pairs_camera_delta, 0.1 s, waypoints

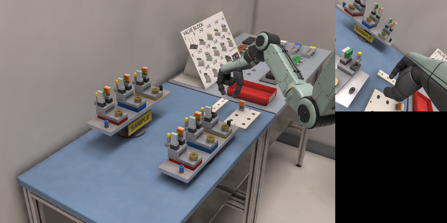R 245 -75 1635, -1 87 49, -82 -29 50, 16, tips 19 32 149, 20 81 150, 8 52 88, -13 49 79. Base. Camera 1763, 0 -87 -50

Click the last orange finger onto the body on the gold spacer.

position x=+63 y=-4 z=+93 rotation rx=+0.5 ry=+1.0 rz=+0.7 grip=+1 thumb thumb_x=+0 thumb_y=+0 thumb_z=+0 index index_x=+0 index_y=+1 index_z=+0 middle middle_x=+0 middle_y=+0 middle_z=+1 ring ring_x=+0 ring_y=-1 ring_z=+0 | base forward=+0 left=+0 turn_left=+0.0
